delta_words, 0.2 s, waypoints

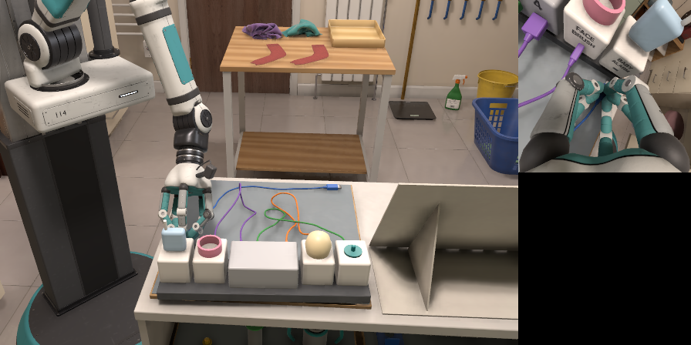R -159 652 806, -4 70 -71, -94 22 26, 11, tips 0 -14 142, 10 -4 141, 6 9 141, -6 14 143, -13 -9 142. Base. Camera 1560, 0 53 85, 100 0 0

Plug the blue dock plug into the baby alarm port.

R left 1 up 1 near 17 tipnear 1 ccw 2 close 11t500500500i499501499m499499499r501491496l504506497 B500500500
